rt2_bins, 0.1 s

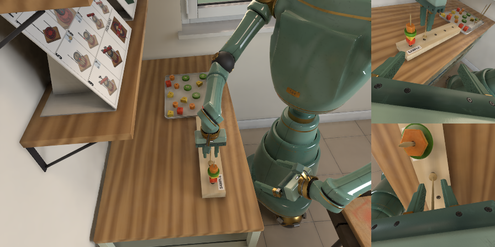R 542 -67 873, 0 0 -100, 79 -62 0, 32. L 487 162 939, 5 -89 -45, -100 -5 0, 110. Camera 986 400 1719, -41 -56 -72, -77 64 -6

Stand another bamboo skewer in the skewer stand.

0 125 125 131 128 128 128 181 128 128 128 128 128 128 0
